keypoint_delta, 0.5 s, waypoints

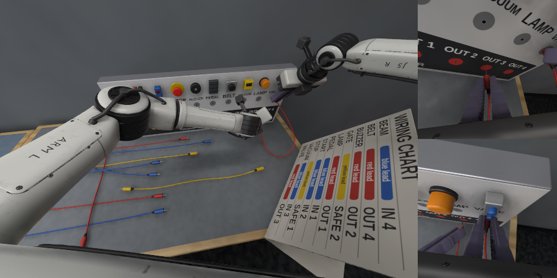R 272 348 515, -9 84 53, 99 0 16, 12. L 205 448 485, 37 60 70, 77 -62 13, 12. Base. Head 6 50. Camera 508, 0 76 65, 100 0 0

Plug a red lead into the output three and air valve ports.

R500502502511500502488500499 L499499513492506498507495501 B500500500
